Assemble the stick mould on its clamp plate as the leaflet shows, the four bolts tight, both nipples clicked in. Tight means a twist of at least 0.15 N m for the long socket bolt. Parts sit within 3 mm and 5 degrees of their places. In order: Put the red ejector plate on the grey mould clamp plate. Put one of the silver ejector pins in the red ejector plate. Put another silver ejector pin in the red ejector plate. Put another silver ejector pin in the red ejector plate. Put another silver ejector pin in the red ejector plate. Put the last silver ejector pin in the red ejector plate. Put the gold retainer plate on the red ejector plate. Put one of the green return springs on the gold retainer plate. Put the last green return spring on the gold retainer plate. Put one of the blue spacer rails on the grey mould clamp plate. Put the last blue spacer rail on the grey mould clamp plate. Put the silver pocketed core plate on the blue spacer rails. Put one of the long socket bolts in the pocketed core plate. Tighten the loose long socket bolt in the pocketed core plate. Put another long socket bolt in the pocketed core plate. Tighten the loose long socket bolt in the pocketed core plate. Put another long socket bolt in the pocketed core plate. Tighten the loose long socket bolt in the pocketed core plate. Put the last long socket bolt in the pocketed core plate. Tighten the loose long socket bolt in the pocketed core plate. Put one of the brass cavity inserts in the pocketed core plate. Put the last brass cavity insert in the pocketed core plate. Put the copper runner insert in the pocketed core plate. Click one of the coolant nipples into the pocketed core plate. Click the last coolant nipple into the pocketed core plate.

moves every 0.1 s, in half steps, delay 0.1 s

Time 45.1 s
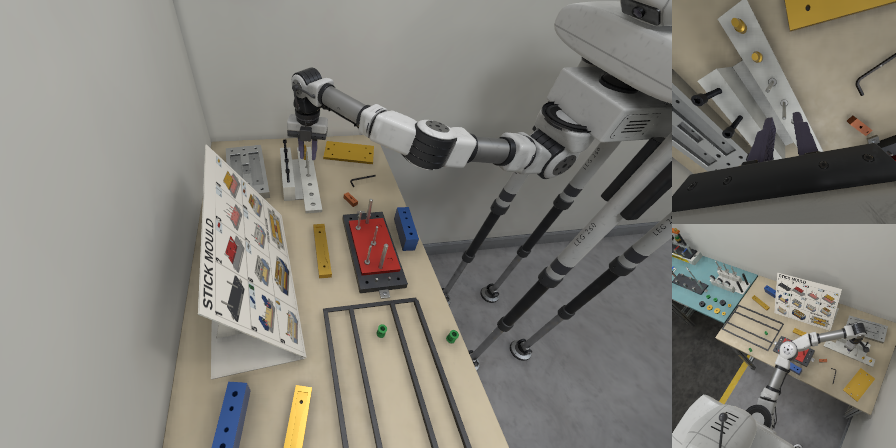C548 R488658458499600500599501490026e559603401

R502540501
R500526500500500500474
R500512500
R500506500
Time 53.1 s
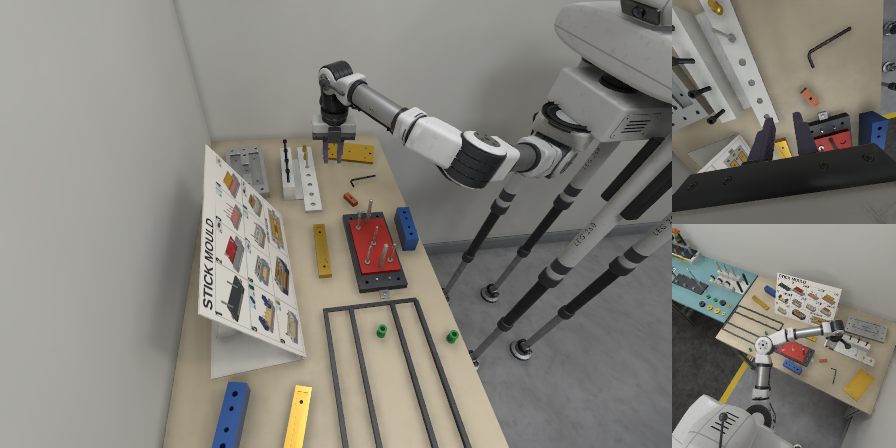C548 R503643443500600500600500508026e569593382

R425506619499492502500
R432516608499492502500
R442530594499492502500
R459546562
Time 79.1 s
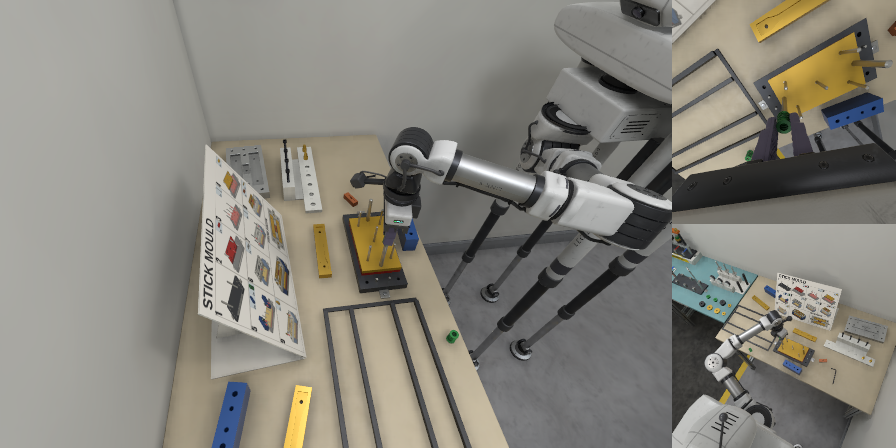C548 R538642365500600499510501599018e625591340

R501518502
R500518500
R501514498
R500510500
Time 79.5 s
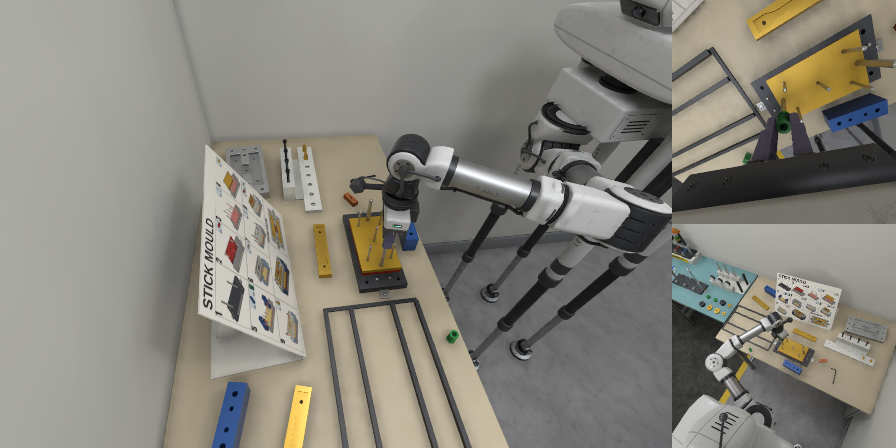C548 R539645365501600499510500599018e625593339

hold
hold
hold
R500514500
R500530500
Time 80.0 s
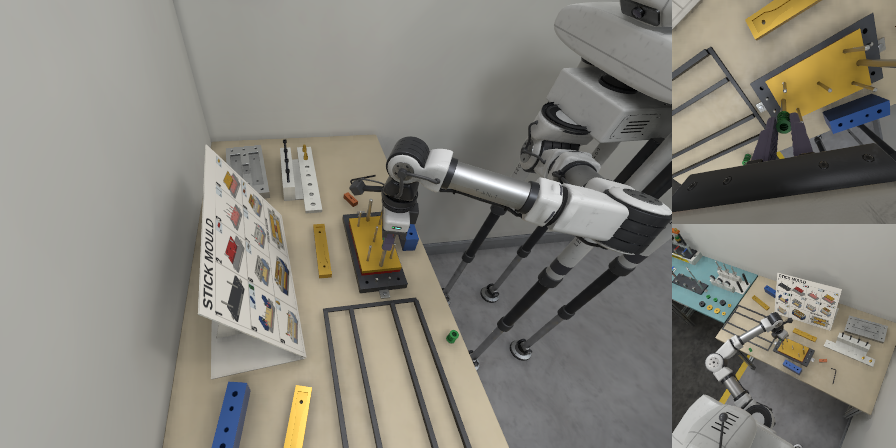C548 R539646365501600499510501599018e625593339

R502552501
R501566502
R501568502
R501558504
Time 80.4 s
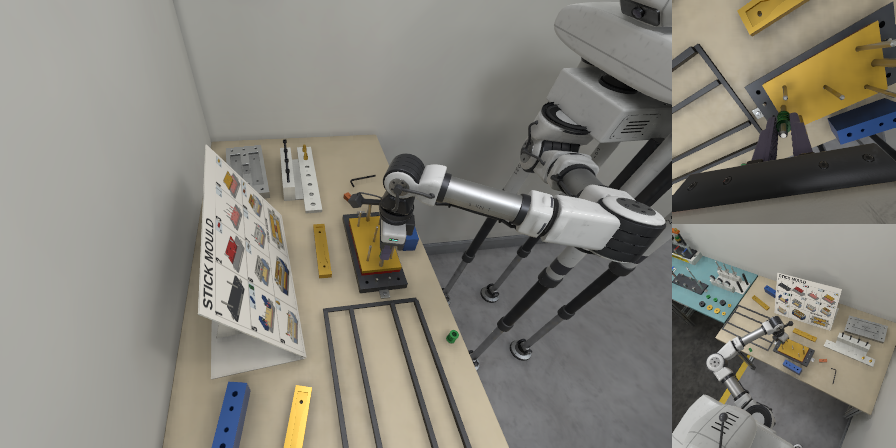C548 R539658365501600499510501599018e625598338

R501540502
R503526503
hold
hold
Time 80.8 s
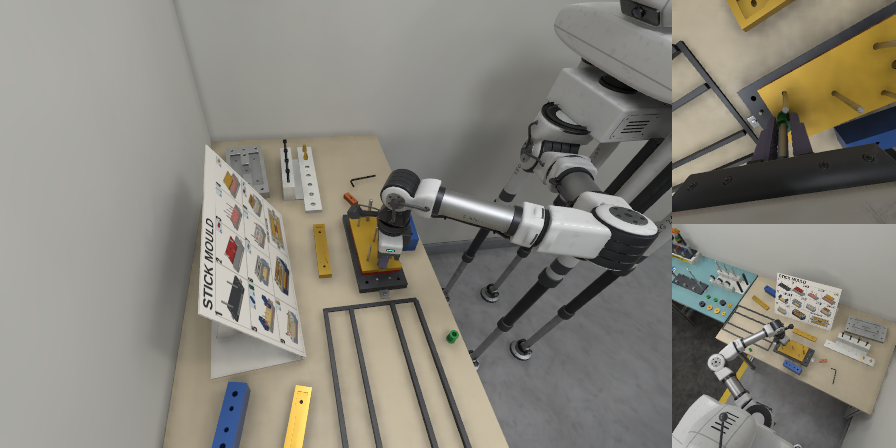C548 R539664365500600499510501599018e625601337

R501504502502500501515
R501504502502500501511
hold
R501504502501500498500
hold
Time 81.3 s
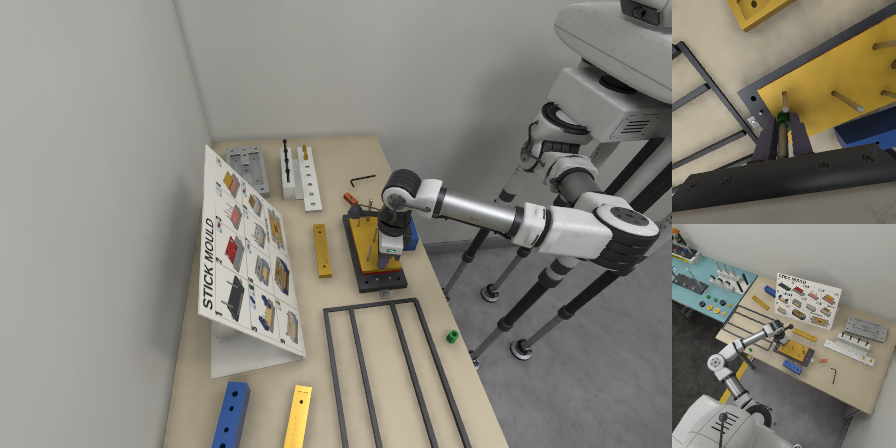C548 R539664366500600500510500599029e625601337

hold
hold
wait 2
R500484500
R501468498
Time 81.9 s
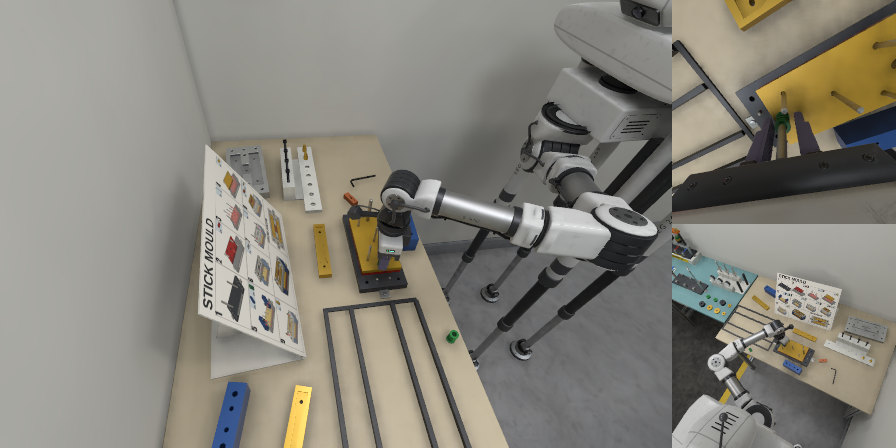C548 R539664366501600500510500599029e625601337

R501442498
R502426499
R500422500
R501432496
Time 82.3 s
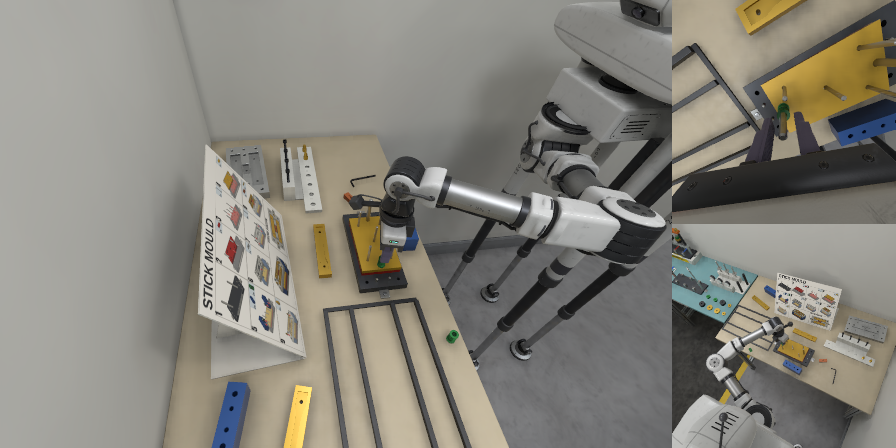C548 R539652365500600500510500599029e626595339

R513452483
R532474465500500500515
R556498438
R571518418
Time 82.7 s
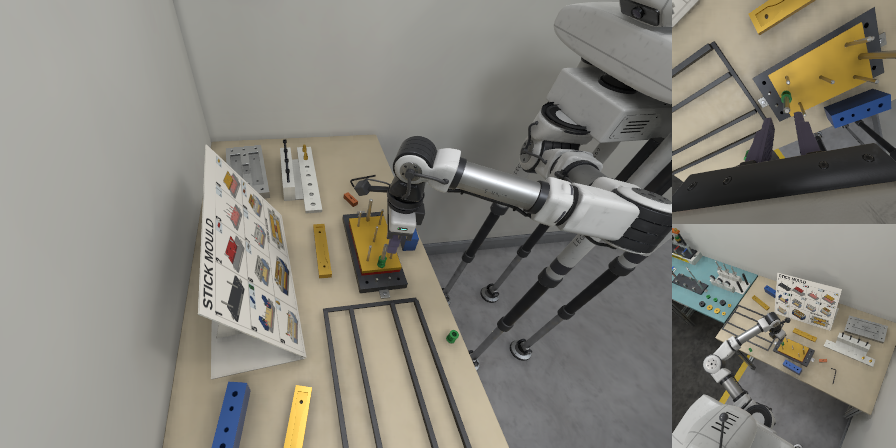C548 R543643361500600500510500599030e633592338

R583532404
R589538399
R590540402
R587542405
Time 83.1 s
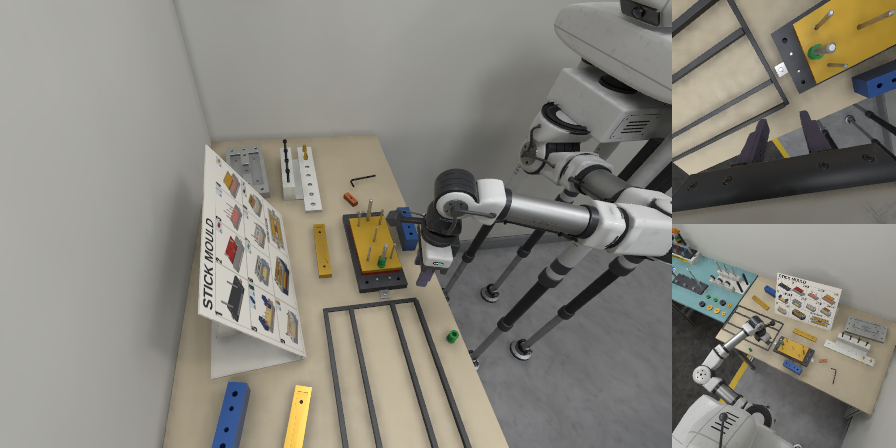C548 R560650342500600500510500599044e653598336

R576542417
R562542431
R541544453
R524544473
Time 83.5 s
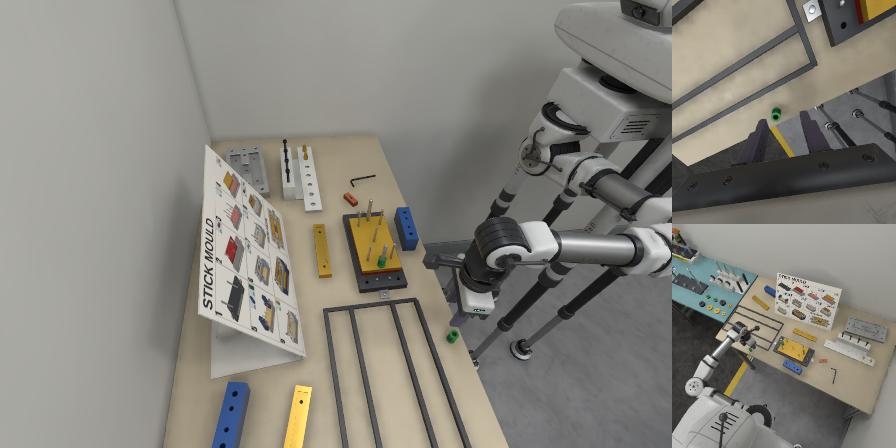C548 R574658326500600500510500600044e665603337

R509534488
R503524495
R500512500
R500506500e501512498
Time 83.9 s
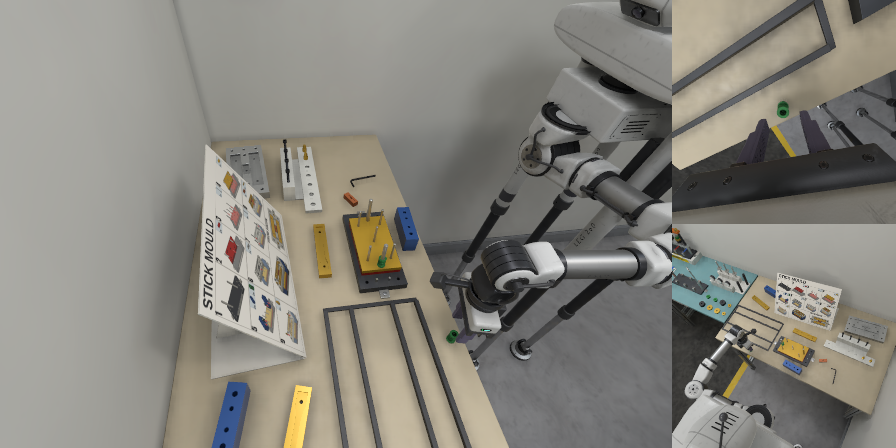C548 R576664324500600500510500599044e666606336

Re502510499
hold
hold
hold
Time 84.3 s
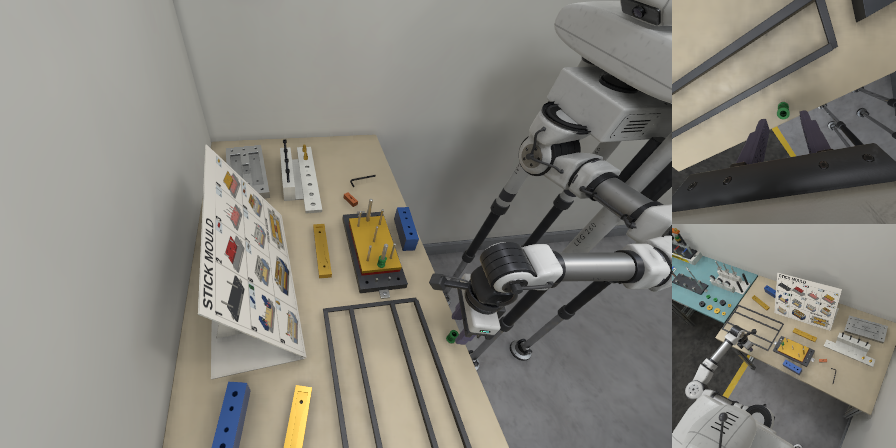C548 R576665324500600500510500599044e666607336

R498510499500502500500
R498520499499502502500
R500534500
R501542498
R500536500
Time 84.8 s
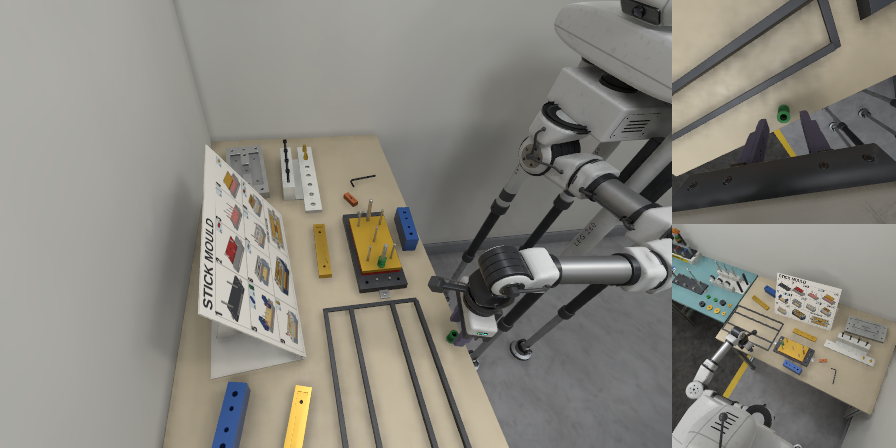C548 R576670324499600500511500599044e666610336

R498524499500500500460
R500512500500500500460
R500506500500500500460
R500502500
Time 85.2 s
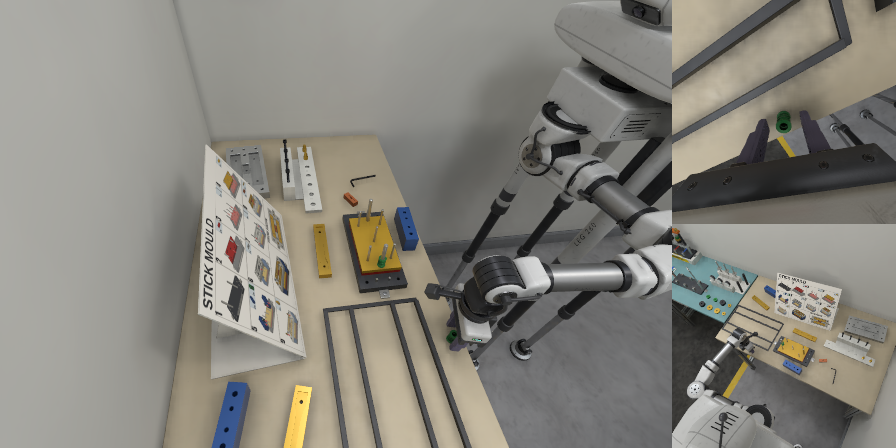C548 R576674323499600500511500599043e666612336

R500502500500500500463
hold
hold
hold
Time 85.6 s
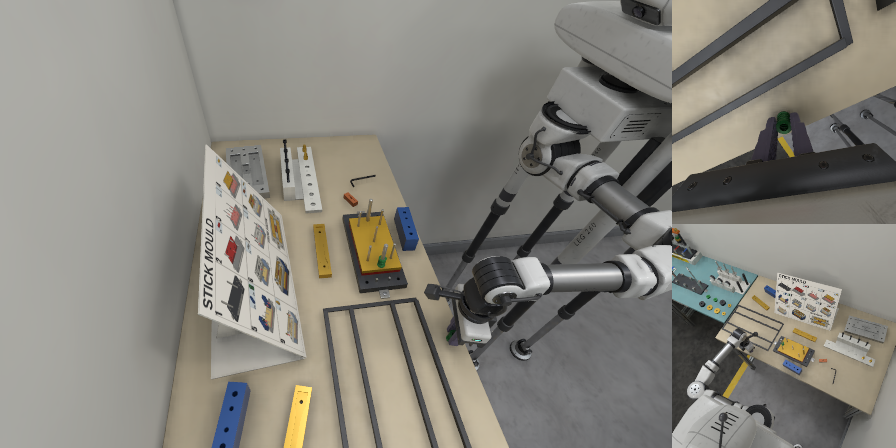C548 R576674324499600500511500599019e666612336

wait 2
R498478499
R498456499
R498432499
R501430498
R501450498
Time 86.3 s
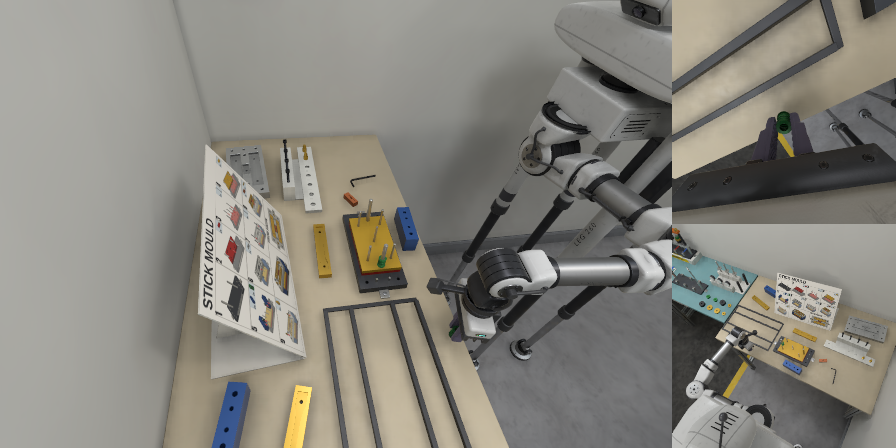C548 R575665323499600499511501599019e666606336

hold
hold
R500500500
hold
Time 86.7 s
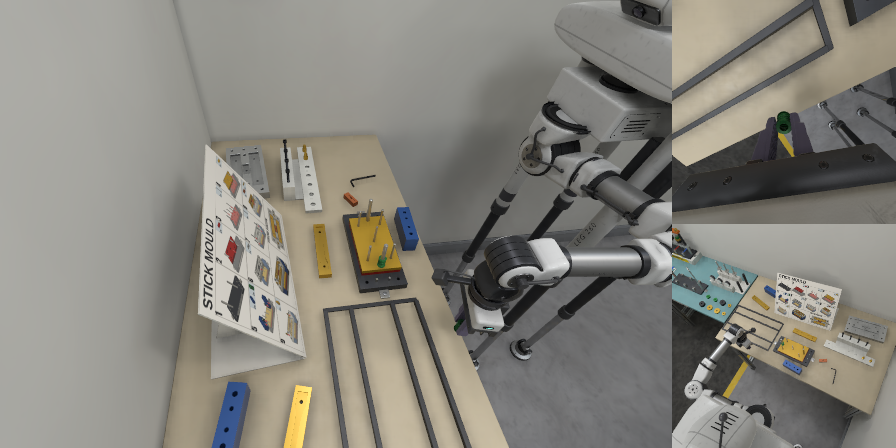C548 R576661323500600500511500599019e666605337

R496498507
R491494518
R479486540
R466478566
R452470589
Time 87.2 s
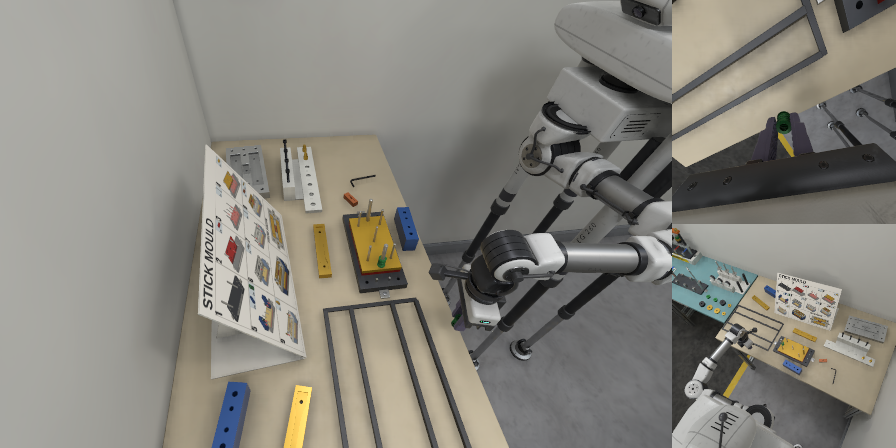C548 R573659328499600499511501599019e663603336

R441462606
R436458617
R433456621
R433456619
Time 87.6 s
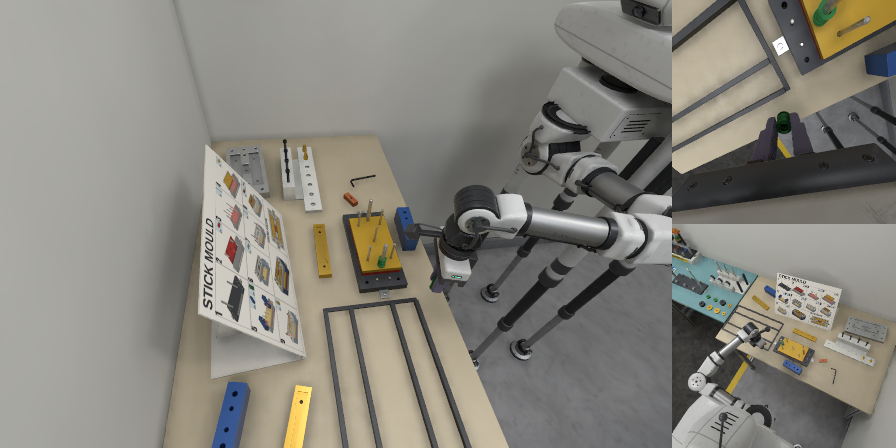C548 R561651350500600499511501599019e649596336

R431454618
R433456619
R433458621
R435462619
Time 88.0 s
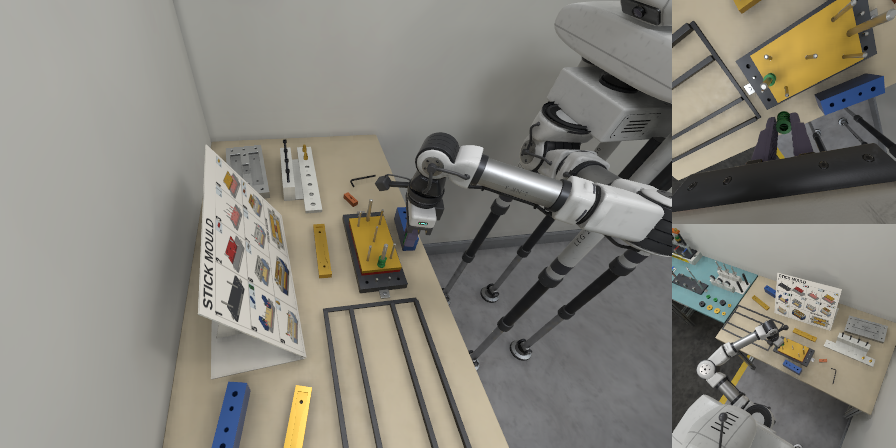C548 R548642374500600499511501599019e629589340

R437464614
R444470601
R455480585500498500500e418508530
R469498562e433530518
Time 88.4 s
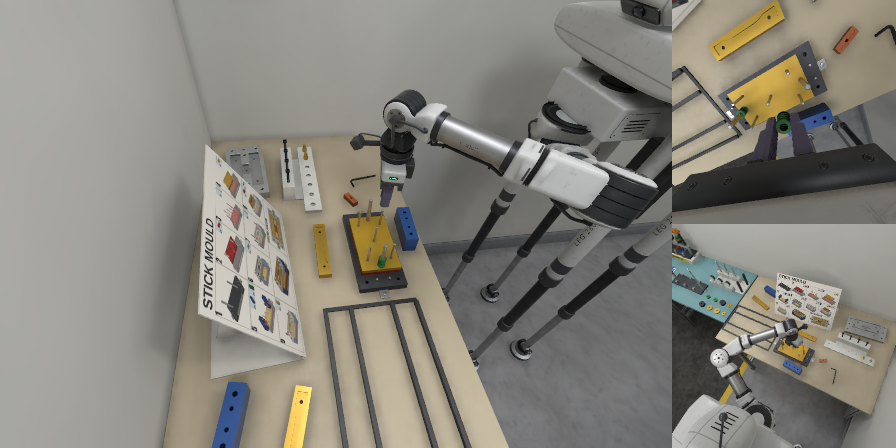C548 R536636396500600499511501599019e610584347

R480520538
R491528520
R497526510
R501516502
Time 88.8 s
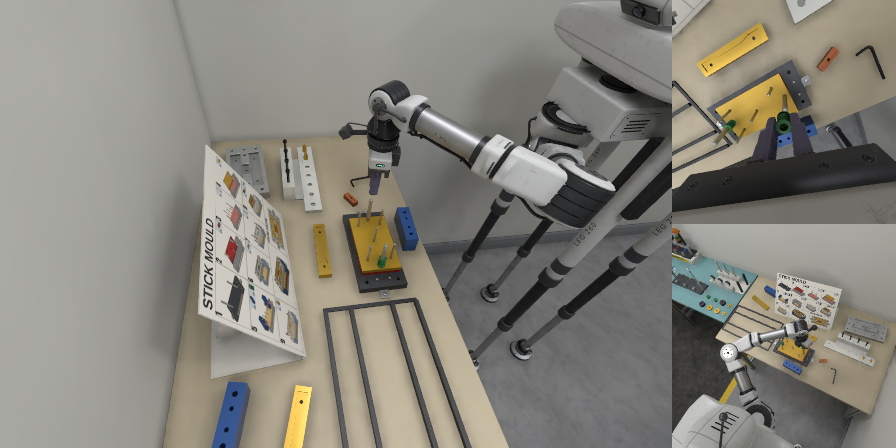C548 R532639403500600499510501599019e604589348

R501510498
hold
hold
hold
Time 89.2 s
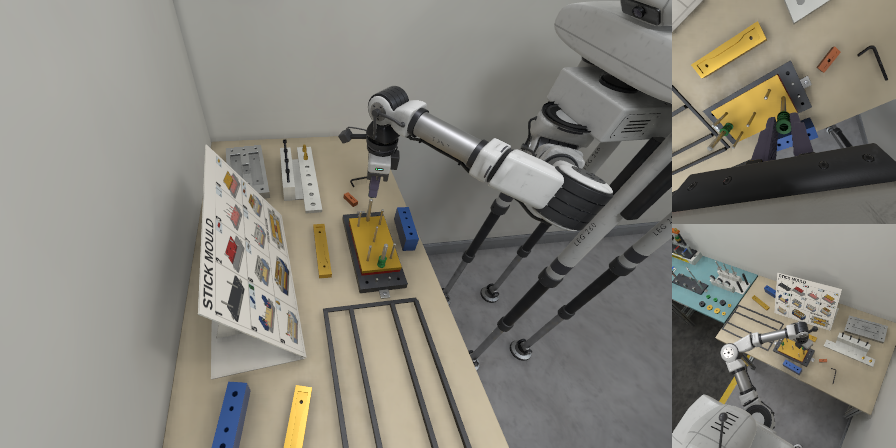C548 R533641403500600499510501599019e604590348

R498508499
R499518498
R498524499
R500522500
R499514502
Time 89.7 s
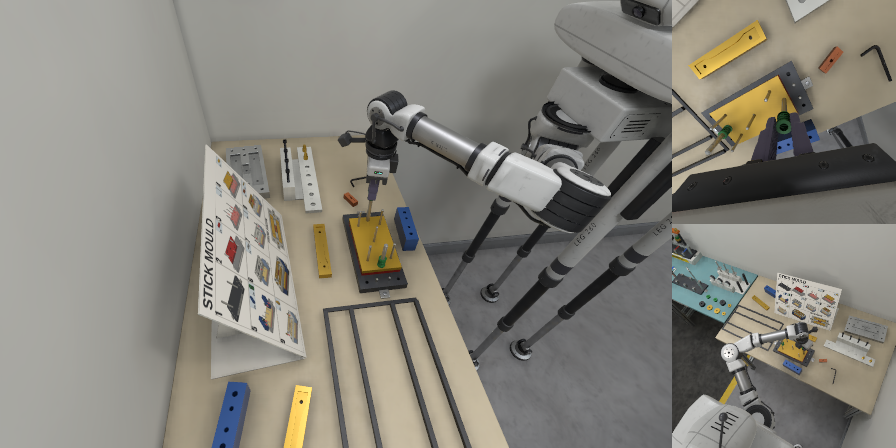C548 R532644403500600499510501599019e604591348

hold
hold
R500500500502502501500
hold
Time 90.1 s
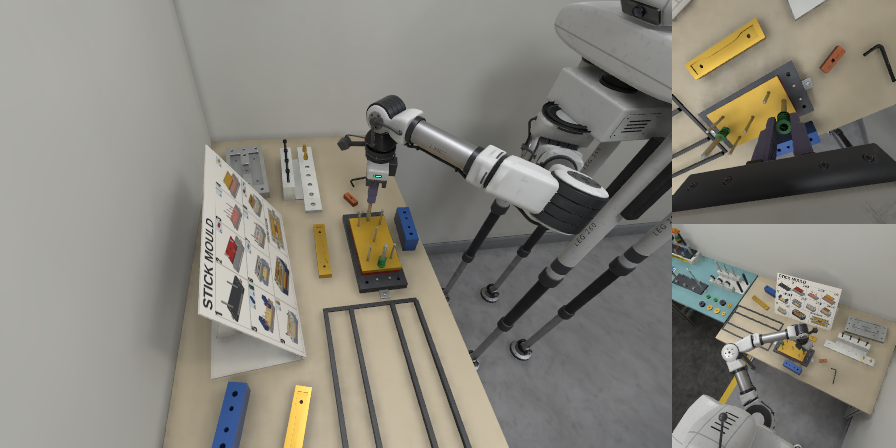C548 R532645403500600499510501599019e604592348

hold
hold
R500514500
R500530500
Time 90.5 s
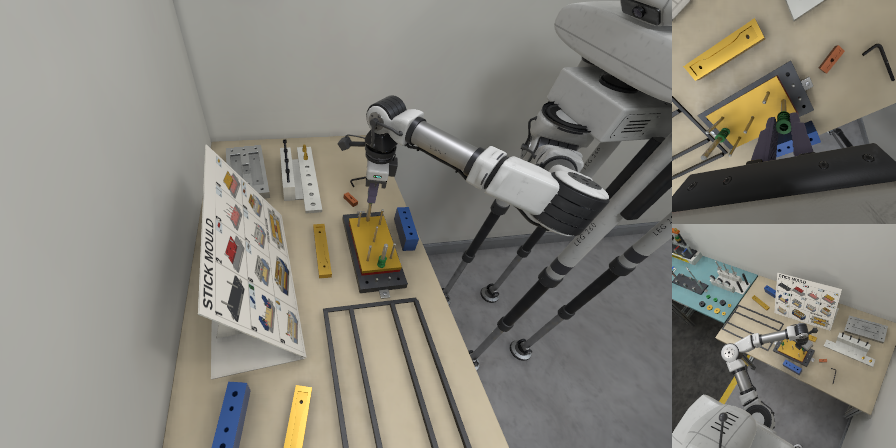C548 R532646403500600500511500599019e604592347

R500554500
R500568500
R500568500
R501558498
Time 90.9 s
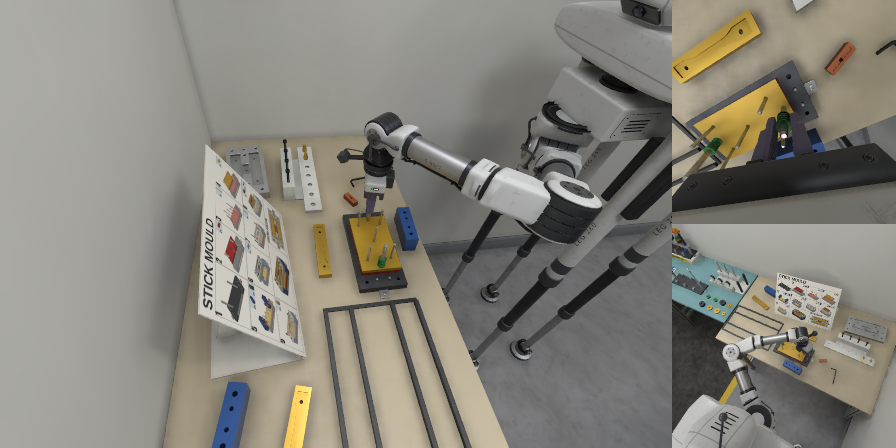C548 R532658403500600500511500599019e603598346

R501538498
R501524498
hold
R500504500
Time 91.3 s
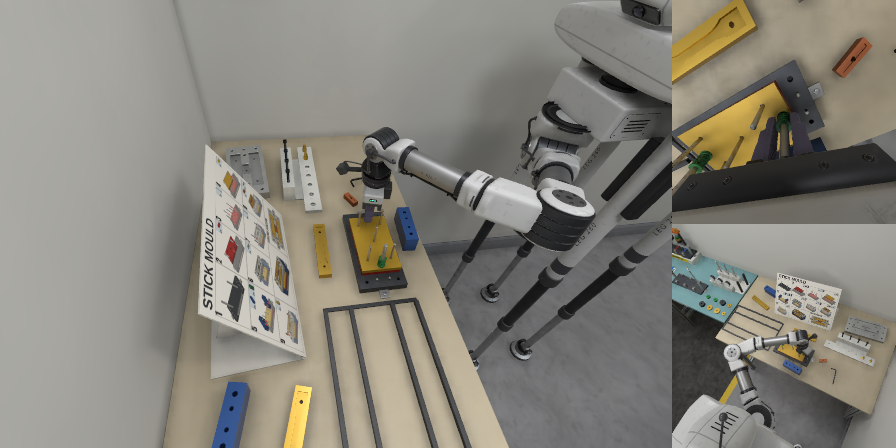C548 R533664403500600500511500599019e603600346

hold
hold
R500500500500498500514
R500500500500498500510
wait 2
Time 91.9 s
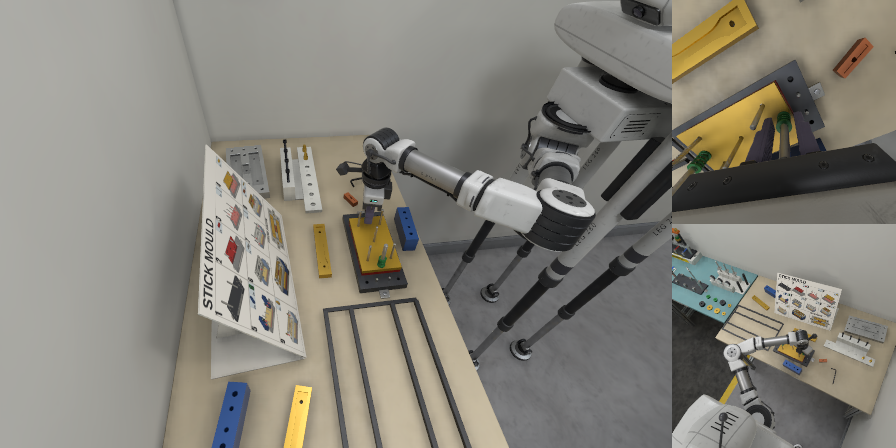C548 R533664403500600500510500599033e603600346

hold
hold
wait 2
R498486499
R498468499
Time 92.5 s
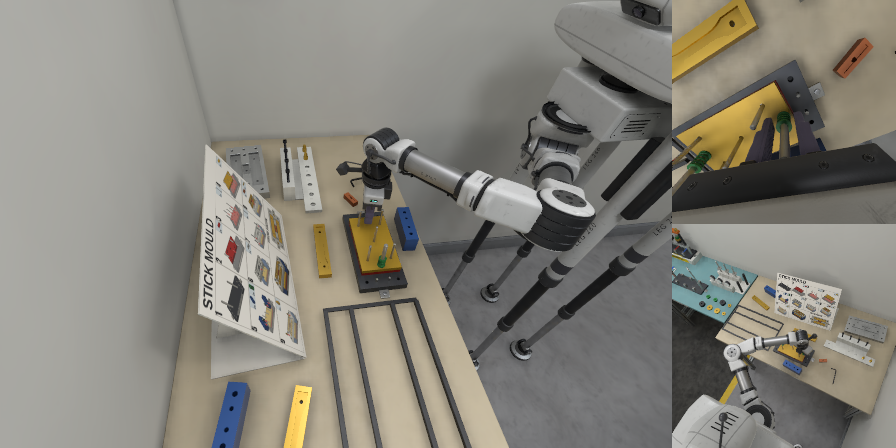C548 R533664403500600500510500599029e603600346

R498440499
R500422500501502498500
R504416501500510500500
R511428499500524500531
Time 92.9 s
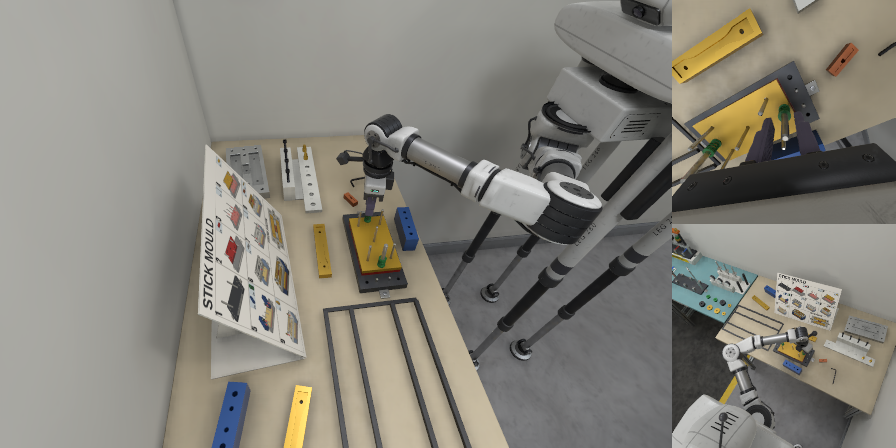C548 R532651403500600500511500599029e604593347

R531456492498546499500
R552484485498566499500e537518477
R565508480500580500500
R568520477501586498500
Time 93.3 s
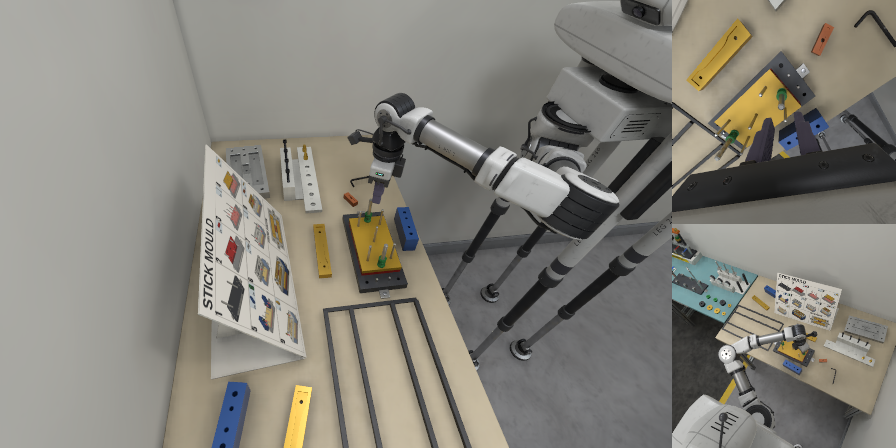C548 R539644401500600499544501590034e611595343

R568526479501588498500
R569528481500588500500
R565532482500586500500
R557536482500580500500
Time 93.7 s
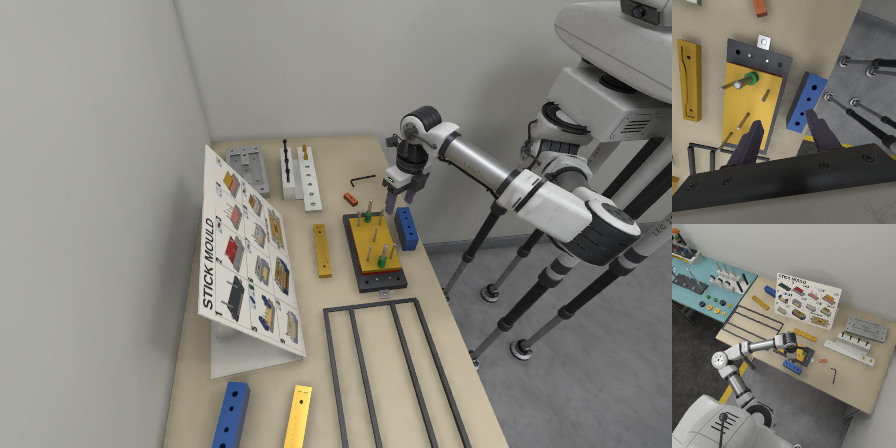C548 R553649397499600500588501548060e623604337

R538540487501564498500
R521540491501546498500
R509534496500524500500
R502524501
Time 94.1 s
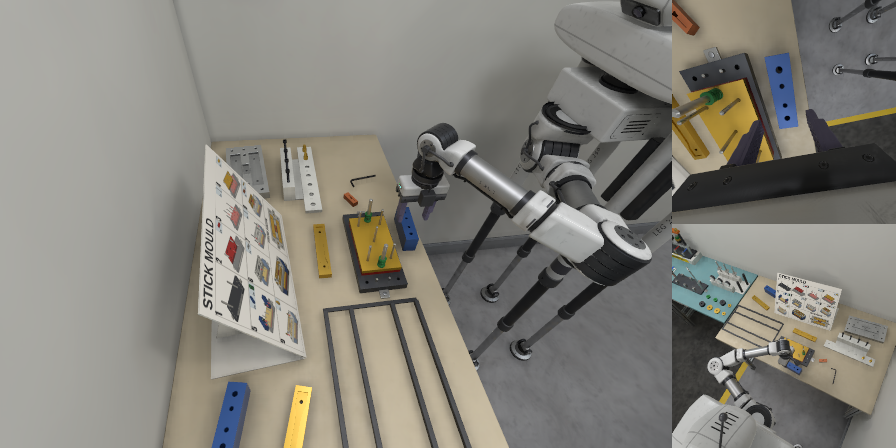C548 R560657395499600500600500509060e628612335

R501514502
hold
R500502500
hold
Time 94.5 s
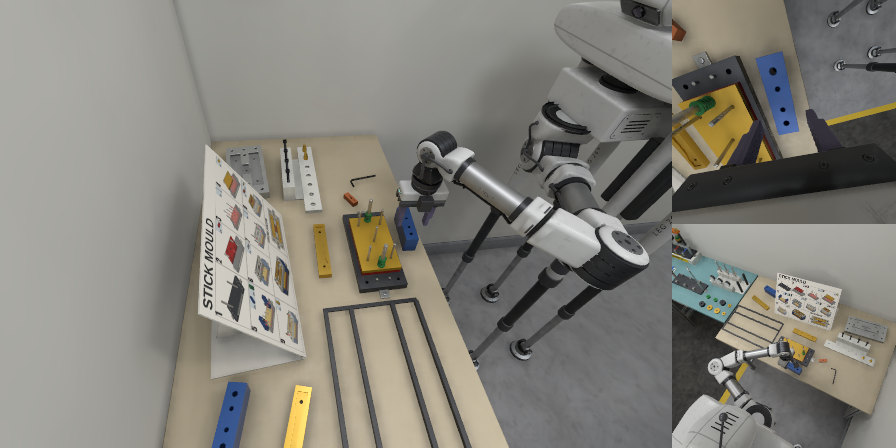C548 R560659395499600500600501508060e628613335

hold
R500510500499500498500
R501524498
R500540500
R500548500
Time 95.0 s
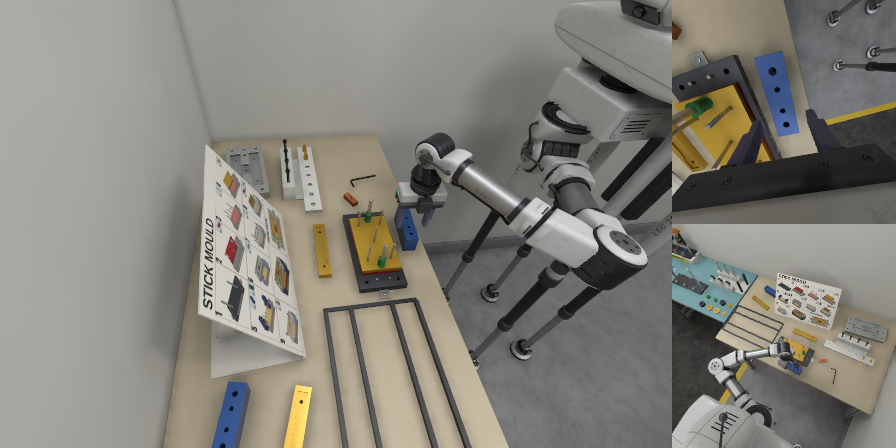C548 R560662395500600500600500508060e628614335

R501540502
R502526501500500500460
R502514501500500500460
R500508500500500500460
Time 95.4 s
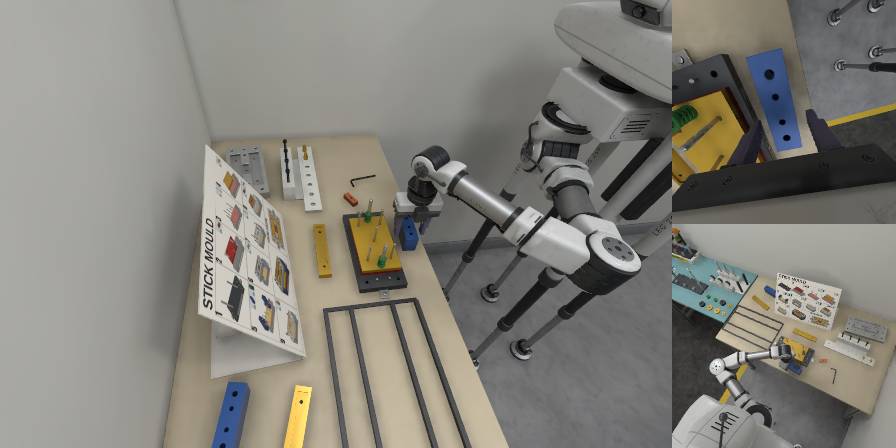C548 R560669395500600500600500508060e628617335

R500504500500500500460
R500500500500500500460
hold
hold
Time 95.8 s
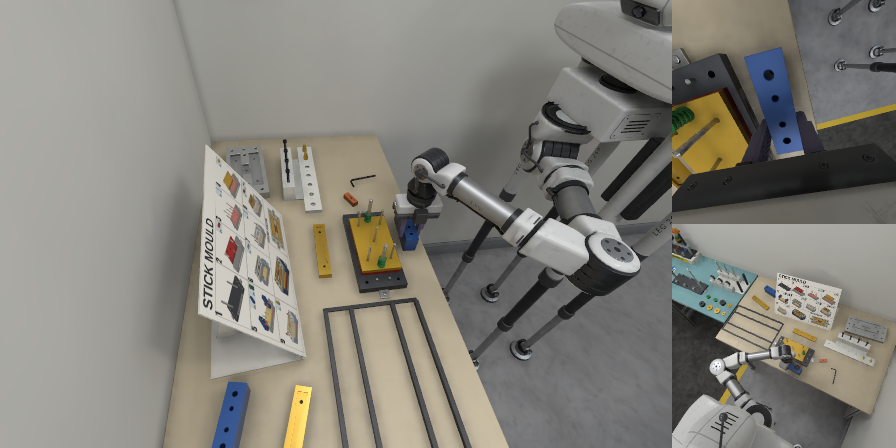C548 R560670395500600500600500508035e628617335

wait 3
R500478500
R500454500
R498428499
R498420499
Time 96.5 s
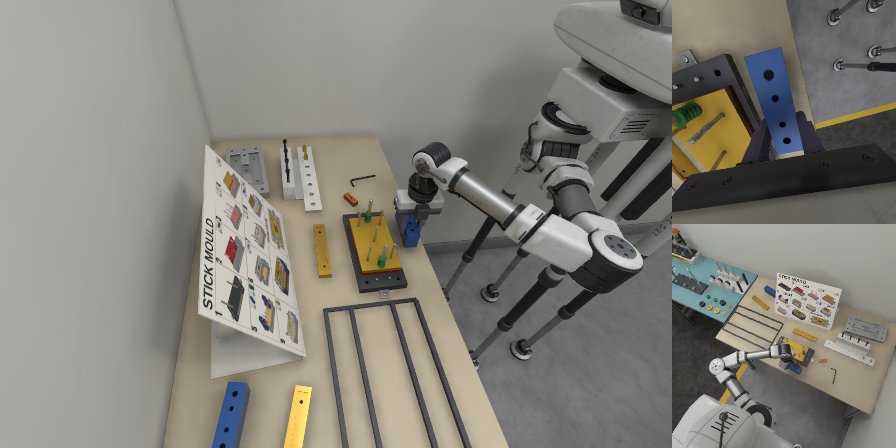C548 R560663395500600499600500508035e627613335

R498444499
R500476500
R500496500
hold
hold
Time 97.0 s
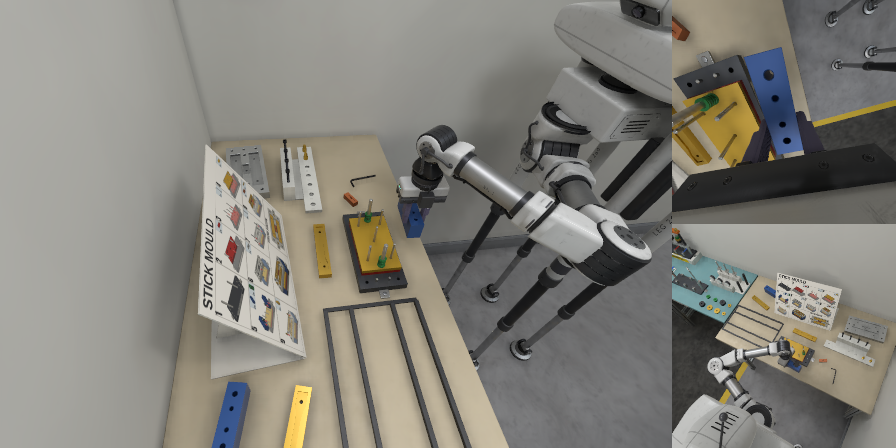C548 R560656395500600499600500508035e627610335

R500484500502508501500
R500466500502518501500e506474502
R499438502502534501500e505452505
R495418505500548500500e499430512
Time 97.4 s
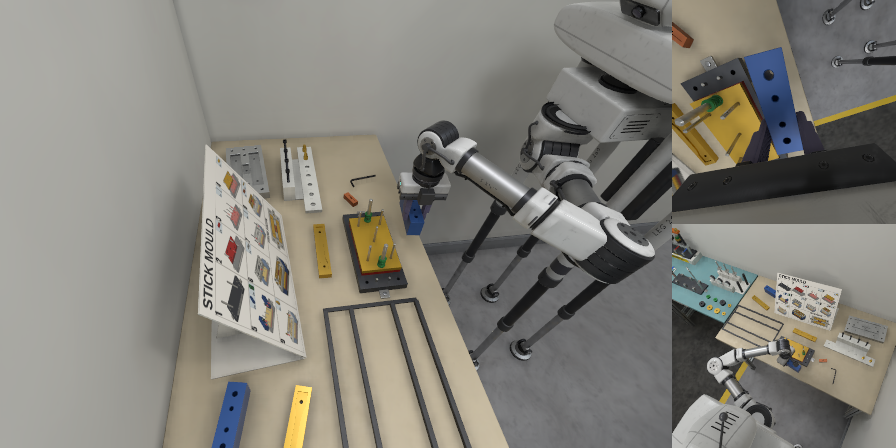C548 R560650395500600500600500496035e628605336

R474412512499558502500e480428520
R449424520499562502500e450448524
R421448531502564501500e416478529
R402472540502568501500
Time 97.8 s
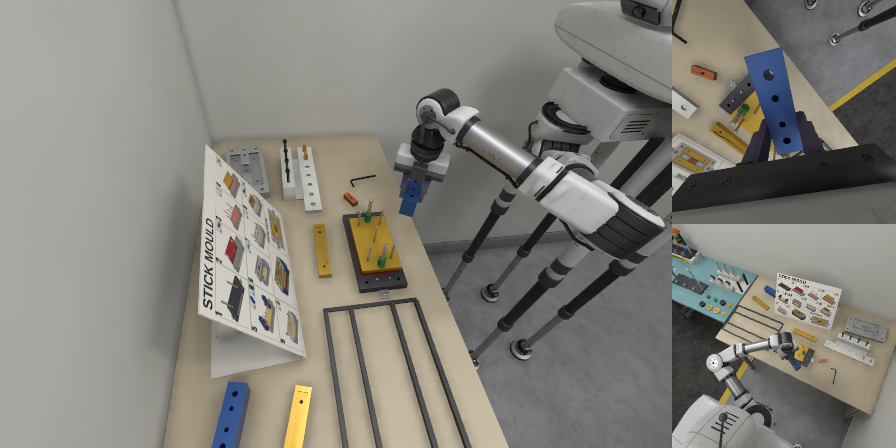C548 R551635399500600500590500455035e619595340

R395494547502570501500e397490545
R399508546500570500500e409486548
R409528538499566502500e420504543
R426550530499564502500e432532532
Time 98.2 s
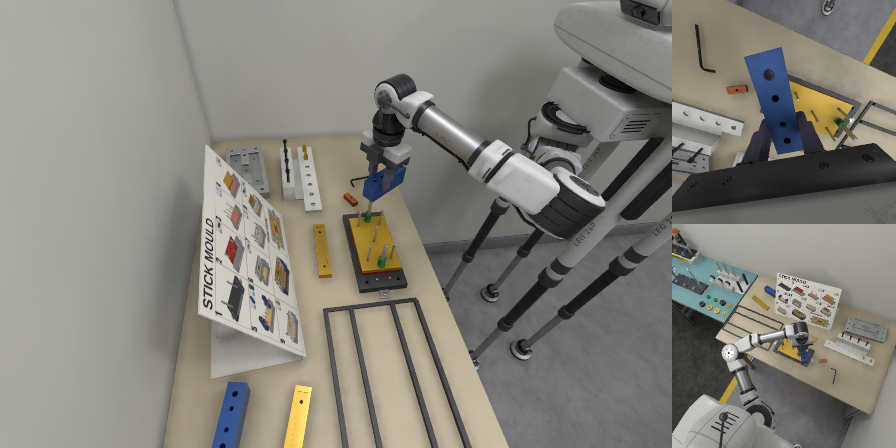C548 R532637407500600500559500419035e599594349

R454574519502562501500e455550515
R479584511502558501500
R495582505502546501500
R500568500500532500500
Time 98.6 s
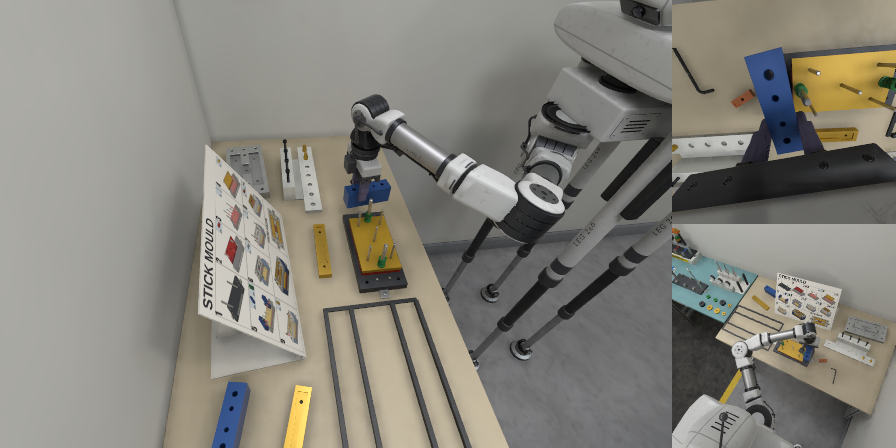C548 R525653410499600501523501403035e593604351

R502546499500516500500
R502524499500506500500
R504508501
R502502501
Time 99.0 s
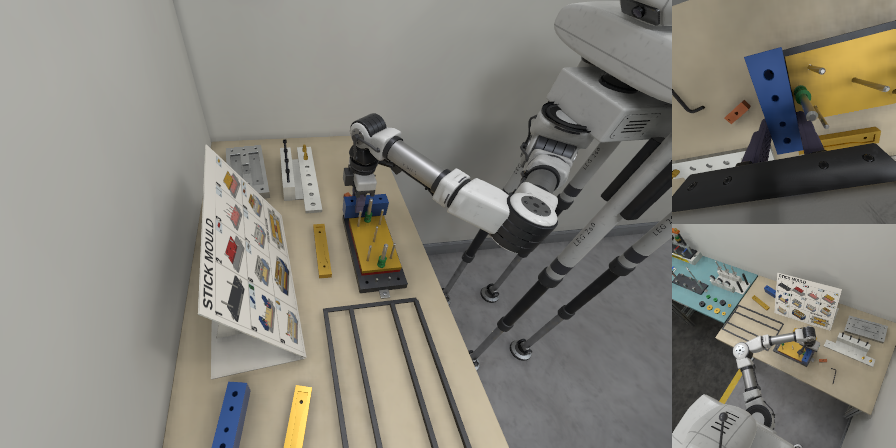C548 R525660410499600501516501401035e593608350

hold
hold
hold
R504506501499500498500
R505516503
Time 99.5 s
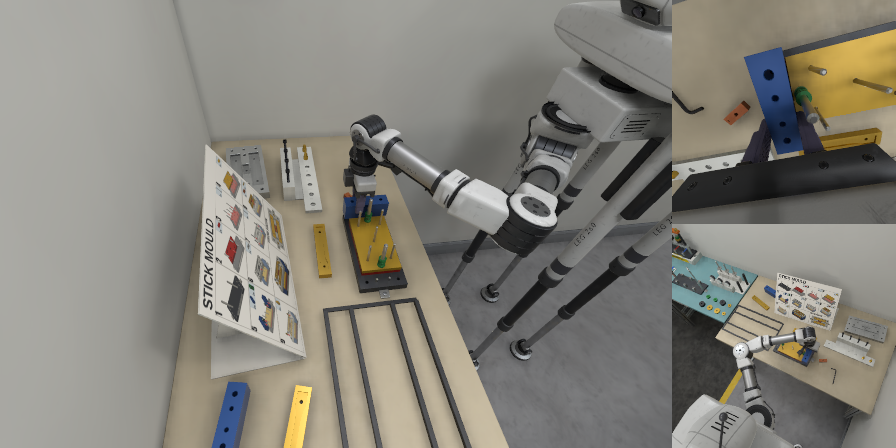C548 R526660410499600501516501401035e593608350

R505522503
R502520501
R502512501
R502504501
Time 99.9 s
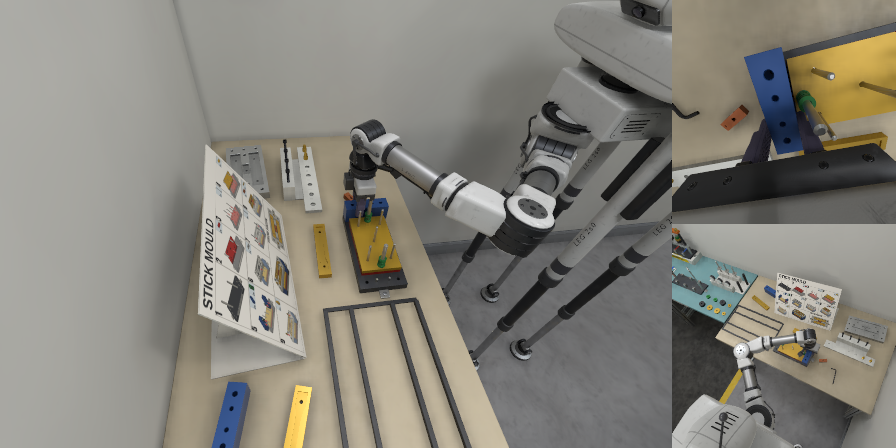C548 R526665410500600500516500401035e593610350

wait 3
R502500501500502500515
R502500501501502498509
hold
hold
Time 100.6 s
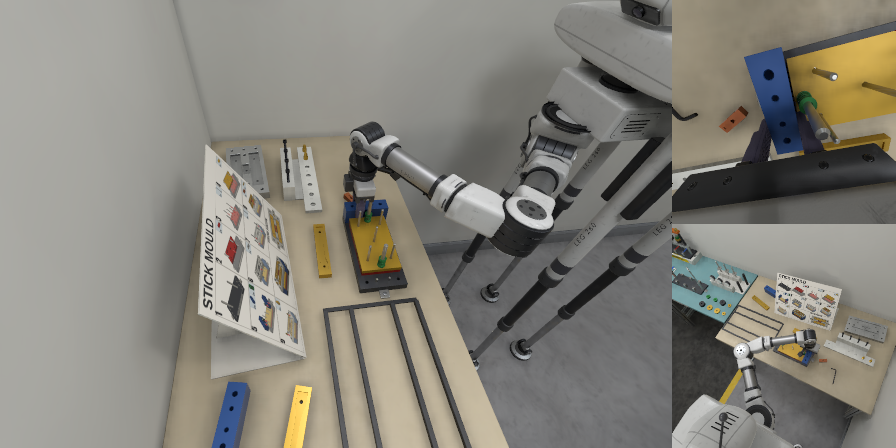C548 R526665411500600500515500401035e593610350

R502500501500500500500
hold
hold
hold
R500488500
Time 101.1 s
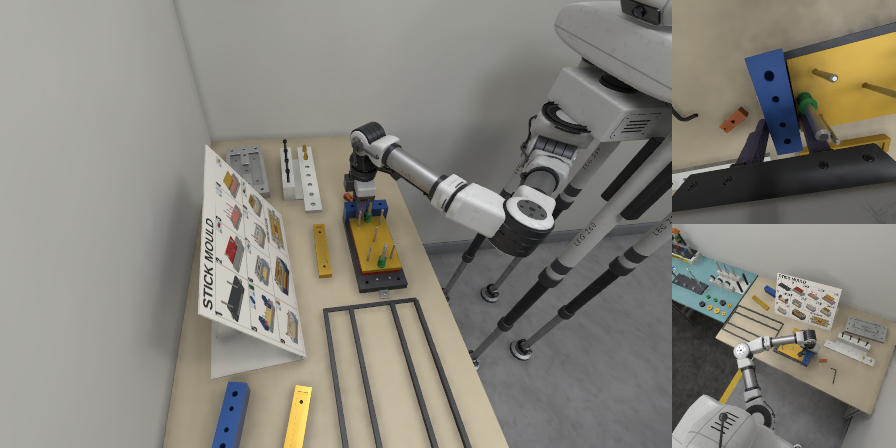C548 R526665411500600500515500401044e593610350

R500474500
R501448498
R498428491
R491420473
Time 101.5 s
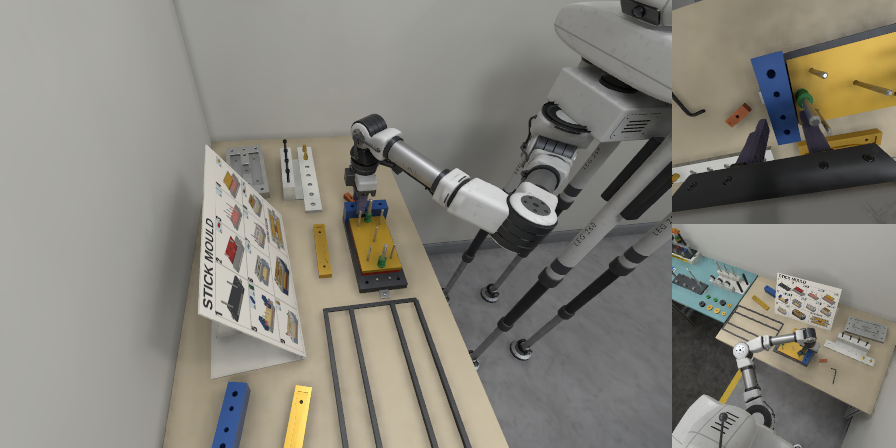C548 R526656410500600500515500401044e594606350

R483430454
R476454436
R474478427
R479500432
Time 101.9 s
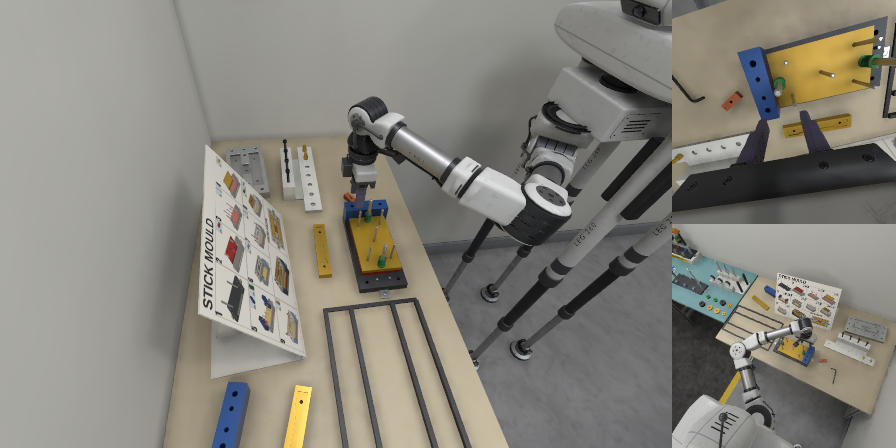C548 R522646399500600500515500401044e596602349

R485514448
R491520471
R495518486
R499510496
